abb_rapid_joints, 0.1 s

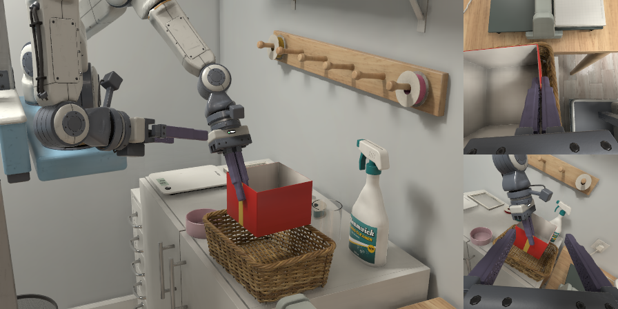R joints 101 25 138 55 83 -2, 443 -387 349, 90 34 -29, 41 -87 26, 80. L joints -54 49 89 51 21 104, 581 -343 197, 5 -53 -84, -100 -8 0, 2. Torso joints 805. Camera 127 -1353 663, 37 87 -33, 92 -39 0
T_ROB_R: MoveAbsJ [101.0,25.2,138.1,55.3,82.6,-1.5], vmax, fine, tool0;
T_ROB_R: g_MoveTo 80.0;
T_ROB_L: MoveAbsJ [-54.0,48.8,89.1,50.6,20.9,103.9], vmax, fine, tool0;
T_ROB_L: g_MoveTo 2.2;
Set_torso [805.0];

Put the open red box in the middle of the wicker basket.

T_ROB_L: MoveAbsJ [-54.0,49.9,89.2,53.0,19.9,101.7], vmax, fine, tool0;
T_ROB_L: g_MoveTo 0.0;
